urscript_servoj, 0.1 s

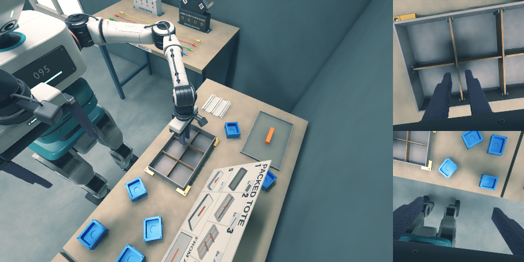R joints 115 33 -76 93 -66 115 -112, 413 -154 1224, 0 0 -100, 0 -100 0, 128. L joints 89 31 -96 81 90 -83 47, 533 168 935, 0 0 -100, -6 -100 0, 26. Torso joints 408. Base. Camera 746 -200 1629, -22 51 -83, 89 46 4
servoj([2.0007, 0.5825, -1.3314, 1.6236, -1.1502, 2.0026, -1.9621]) # right
rq_move(0) # right
servoj([1.5542, 0.5435, -1.6718, 1.4193, 1.5706, -1.4562, 0.8200]) # left
rq_move(204) # left
set_torso([0.408])
set_base([0.000, 0.000, 0.0000])

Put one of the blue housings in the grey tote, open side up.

servoj([2.0017, 0.5816, -1.3311, 1.6223, -1.1497, 2.0036, -1.9619]) # right
servoj([1.5959, 0.6175, -1.6874, 1.6176, 1.5854, -1.4669, 0.9410]) # left
